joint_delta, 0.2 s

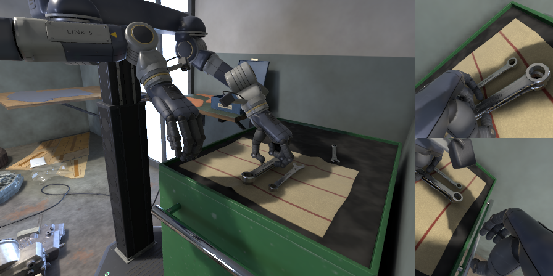R joints 55 90 -90 125 54 -78 73, 437 -166 1042, 0 0 -100, 100 0 0, 42, tips 15 18 124, 21 75 125, 4 75 125, -13 75 122, -28 78 110. L joints 18 61 -74 90 26 -87 62, 550 30 970, 0 0 -100, -100 -3 0, 14, tips 17 -27 107, 17 -67 107, 6 -44 68, -10 -41 59, -22 -41 54. Torso joints 629. Base. Camera 771 -475 1233, -61 71 -34, 75 66 3

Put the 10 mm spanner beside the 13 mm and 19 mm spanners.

R500499497500497501501499t500500500i500499500m500500500r500499500l500500500 L498520508505518486500501t500500500i500500500m500500505r500501504l501501503 T501 B500500500
